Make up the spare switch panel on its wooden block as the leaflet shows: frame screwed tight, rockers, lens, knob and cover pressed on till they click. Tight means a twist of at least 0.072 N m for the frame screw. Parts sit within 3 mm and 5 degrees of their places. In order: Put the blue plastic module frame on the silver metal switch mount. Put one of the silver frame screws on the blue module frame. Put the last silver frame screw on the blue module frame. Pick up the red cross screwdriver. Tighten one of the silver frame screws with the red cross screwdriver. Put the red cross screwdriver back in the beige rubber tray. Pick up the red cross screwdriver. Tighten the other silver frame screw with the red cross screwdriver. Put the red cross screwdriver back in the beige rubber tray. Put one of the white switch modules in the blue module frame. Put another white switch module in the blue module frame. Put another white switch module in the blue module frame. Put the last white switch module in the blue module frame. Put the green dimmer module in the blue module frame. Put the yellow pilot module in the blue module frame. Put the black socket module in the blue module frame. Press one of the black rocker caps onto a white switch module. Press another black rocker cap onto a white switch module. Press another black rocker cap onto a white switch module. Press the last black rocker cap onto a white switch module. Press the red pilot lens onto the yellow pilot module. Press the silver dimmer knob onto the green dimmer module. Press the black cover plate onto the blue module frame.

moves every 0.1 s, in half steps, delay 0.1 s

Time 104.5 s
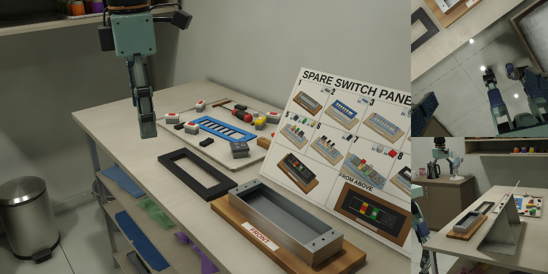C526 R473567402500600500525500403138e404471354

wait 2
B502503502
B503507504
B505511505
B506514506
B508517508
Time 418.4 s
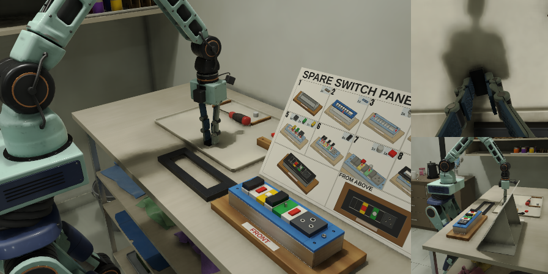C526 R501632515500600500575500434021e451496485

R500500500
hold
R500488500
R500466500
R500450500500504500500
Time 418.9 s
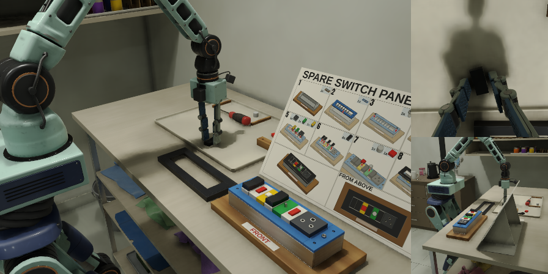C526 R501630516500600500575500434034e451495484

R497448499500514500500
R500458500500532500523
R500476500499556503500
R498490501499572503500
R501496502500576500500
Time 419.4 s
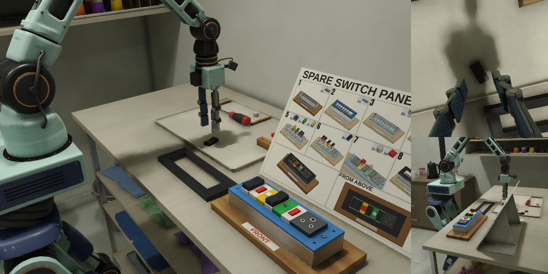C526 R501620515500600500551500414052e445490482

R498498501500574500500
R500500500501574502500
R500502500499574503500
R500502500498574501500
R498502501500576500500
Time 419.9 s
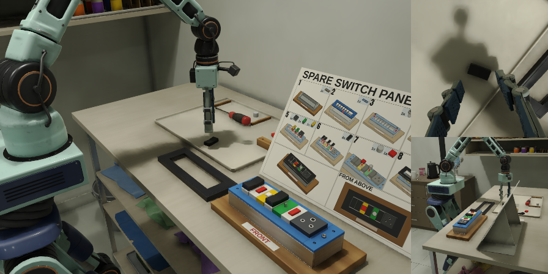C526 R501619515499600500482500402057e441491487

R498500501500574500500
R500506500500562500500
R501516502500538500500
R500520500500518500500
hold
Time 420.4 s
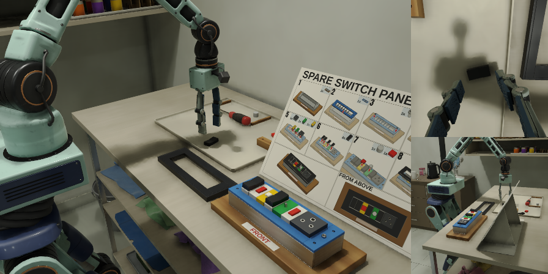C526 R501622516500600500435500424057e439493492

hold
R500498500500500500500
R500500500
hold
R500510500
R503526501500502500500
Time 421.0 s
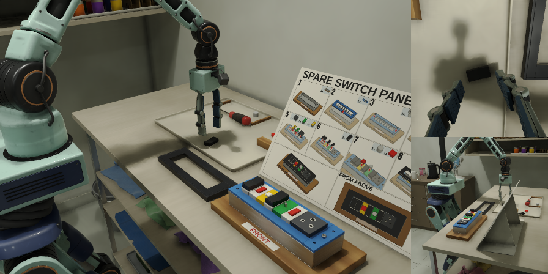C526 R501622516500600500434500425057e439494493

R503538501500504500500
R501540502
R500532500
R500522500
R500512500
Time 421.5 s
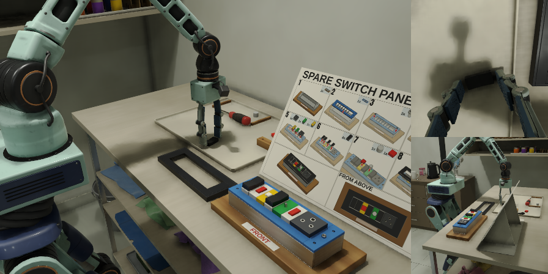C526 R501631516500600500433500426057e443498495

hold
hold
R500500500500500500479
hold
hold
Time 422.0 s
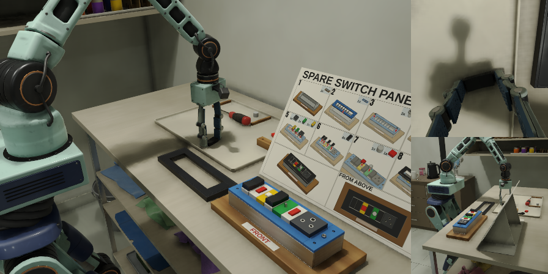C526 R501632516500600500433500426050e443499496

hold
hold
hold
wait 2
R500472500
R501444497e474474490
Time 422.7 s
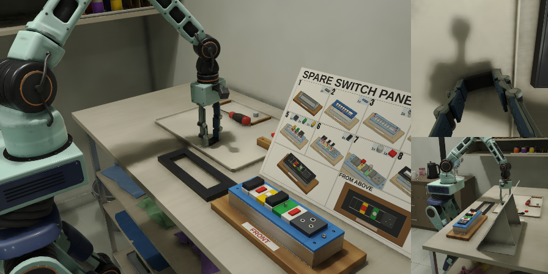C526 R501632516500600500433500426045e443499496

R503418489
R506412475
R517418442498504501500
R524434412498506501500
R530460391498508501500
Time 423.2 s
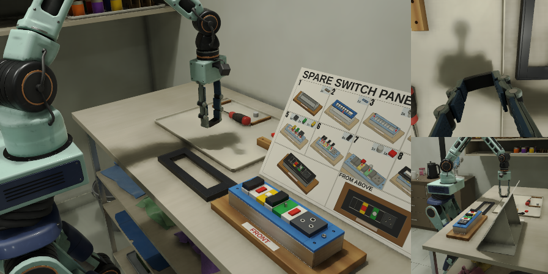C526 R503612510500600500432501427045e436489488

R534482384498510501500
R536494379500510500500
R536498377500510500500
R534500378500510500500
R533500382498508501500
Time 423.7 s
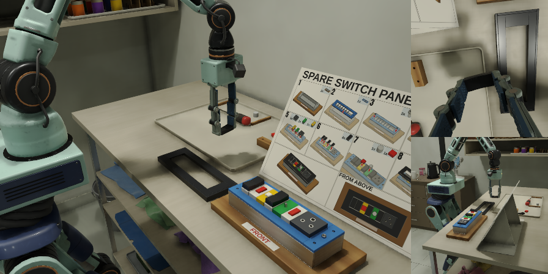C526 R512607478500600501426500433045e441484475

R535500381498508501500
R536500377497510499500
R534502378499510498500
R532502380499510498500
R530502387500510500500
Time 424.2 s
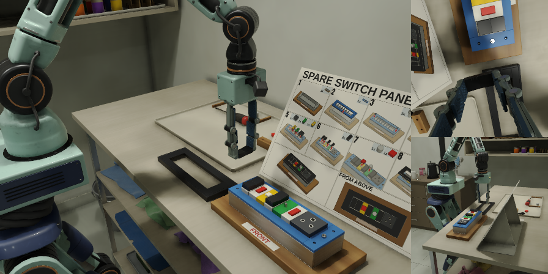C526 R521607446500600500420500439045e451486465

R530504398498508501500
R521514424497504499500
R514520451
R505514477
hold
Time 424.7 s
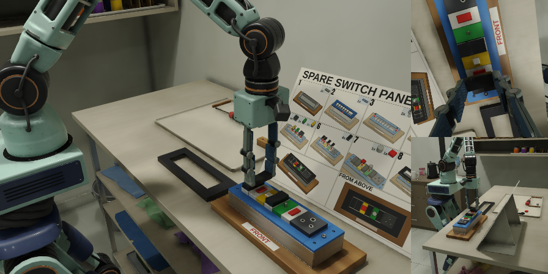C526 R527610422500600500417500444045e461492455

hold
hold
hold
R500504500
R500508500
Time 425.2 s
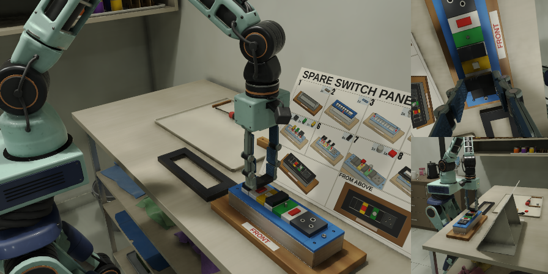C526 R527610421500600500417500444045e462492455

R500512500
R501512502502502499500
R501512502
R500510500500500500500
R500510500
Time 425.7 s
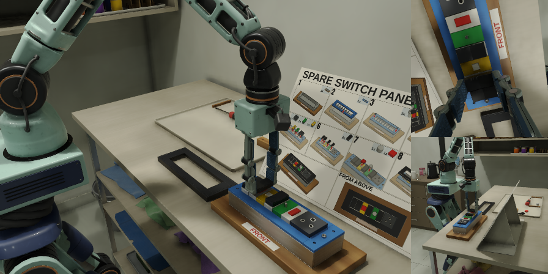C526 R527613421500600500417500445045e463493455

R500512500
R500512500
R500510500
R502510499
hold
R502502499
hold
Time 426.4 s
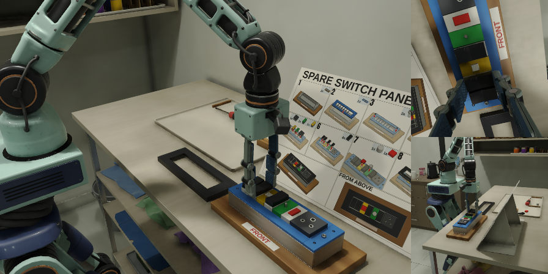C526 R527615421500600500417500444045e464494455

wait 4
R500500500500500500500
hold
hold
hold
R500500500500500500515
R500500500500500500510
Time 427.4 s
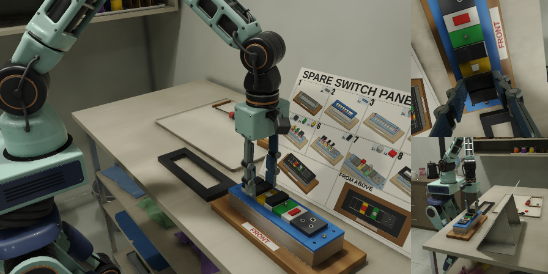C526 R527615421499600500417500444045e464494455

hold
hold
R500498500
R500482500
R499462504500498500500
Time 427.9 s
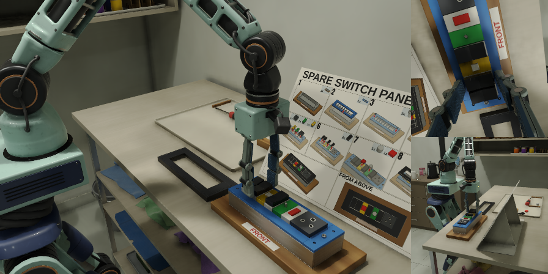C526 R527614421499600500417499444055e464494455

R497464530499486498500
R495478561500470500479
R493492582500446500500
R494496590500428500500
R491498602500420500500
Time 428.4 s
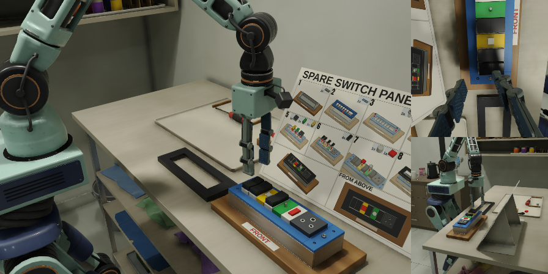C526 R526608435500600500437500422041e457489458

R490498611500418500500
R490500617500418500500
R491500614500418500500
R497500608502418499500
R506500601502420499500
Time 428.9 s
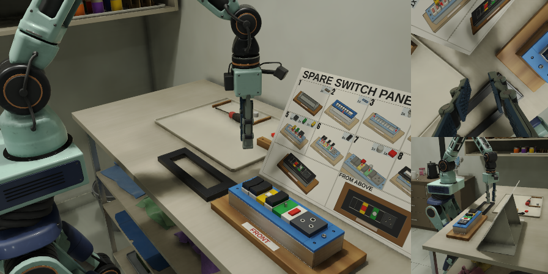C526 R524608465500600499510499401034e452487463

R513502599501420502500
R520504594499424503500
R536504591497436505500
R548504589496444508500
R563506585492448507500
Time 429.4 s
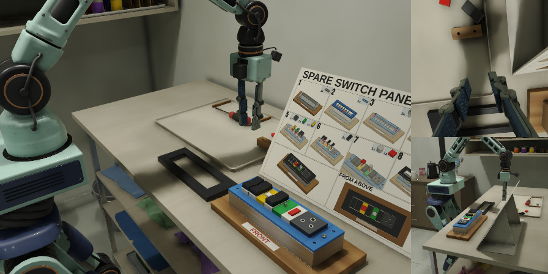C526 R530608491497600497571500430034e457493470

R573506575491448505500
R576510566491446505500
R576516553490446503500
R566528540492460501500
R547540522497482499500
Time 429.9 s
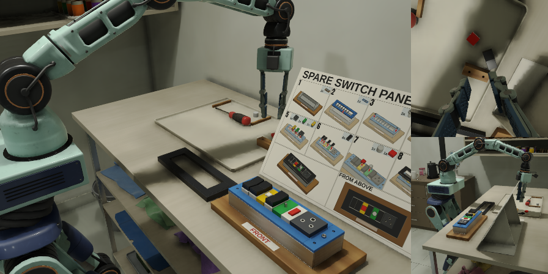C526 R549611510495599486596501473034e474519481

R532548507
R520550491
R510536492
R505514496
hold
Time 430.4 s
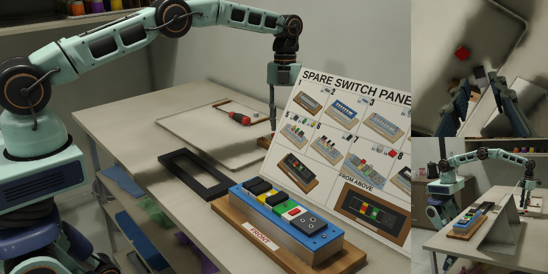C526 R555622511496599485597500477034e480536483

hold
R498518501500500500503
R496534501
R498542501
R501536502500500500495
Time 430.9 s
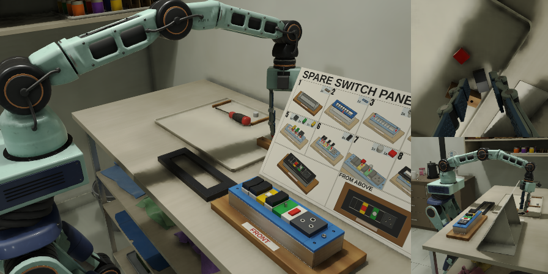C526 R555627511496599485597500477037e480537483

R500526500
R500516500
R500506500
hold
hold
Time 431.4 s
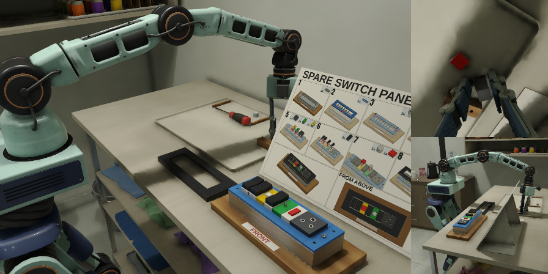C526 R555632511496599485597500477032e481540484

hold
R500500500500500500482
hold
hold
hold
hold
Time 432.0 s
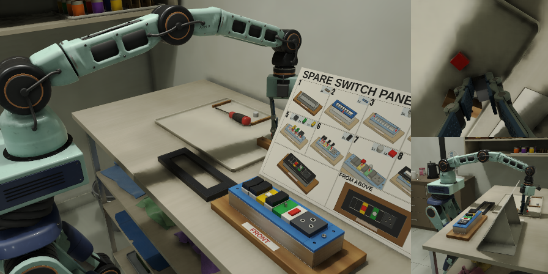C526 R555632511496599485597500477022e481540484

R500500500500500500491
hold
hold
R500480500
R499462503
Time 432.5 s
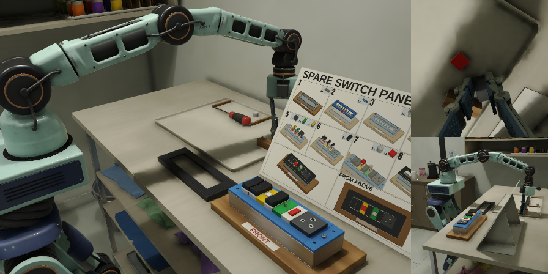C526 R555632511496599485597500477021e481540484

R494460513
R486472528
R479484545
R475496552
R472502555
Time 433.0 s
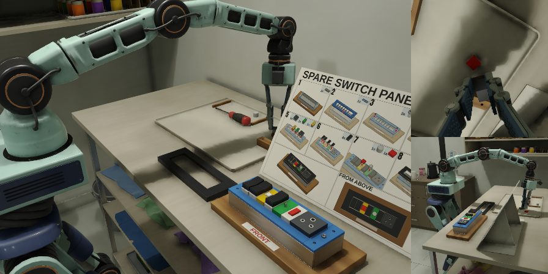C526 R551624518496599485597500477021e479536486

R472502557
R476506550
R481516540
R489528525
R495534510
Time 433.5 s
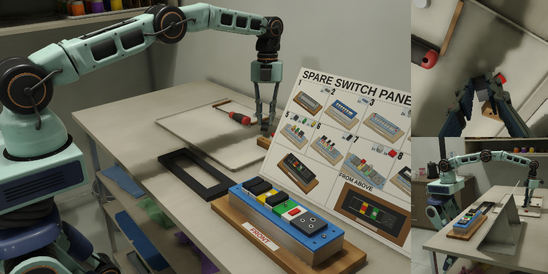C526 R545626531496599485597500477021e476541493

R501530502
R500520500
R500510500
hold
hold
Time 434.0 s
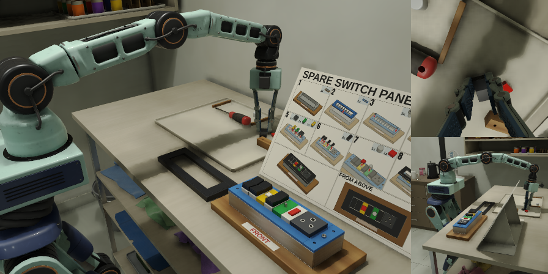C526 R545632531496599485597500477021e476544494

R500500500500500500514
hold
hold
hold
R500496500
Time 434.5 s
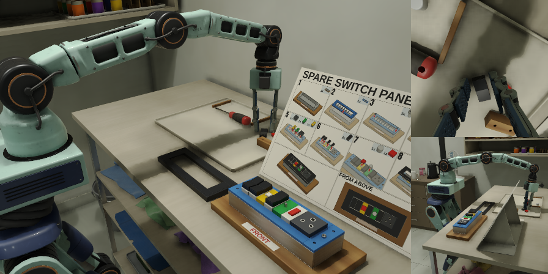C526 R545632531496599485597500477035e476544494

R500478500
R500458500
R499446496500510500500
R498448494502522499522
R498466494504544499500
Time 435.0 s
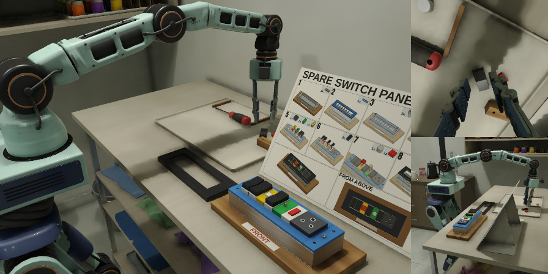C526 R545623531496599485596500472036e476540493

R498484494506566498500
R500494494505574496500
R498496494505574496500
R497498497504574494500
R498500494504576494500
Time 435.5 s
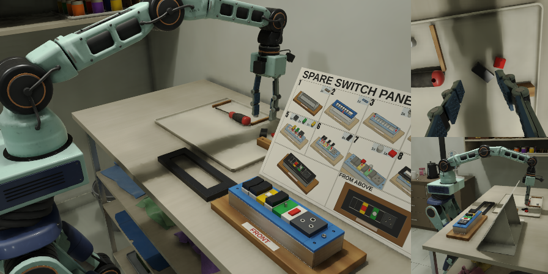C526 R544619529493600494562500421057e475533490

R499500496504574494500e482466504
R498500494502574493500
R499500496500574494500
R499502496500570494500
R500512494500550494500
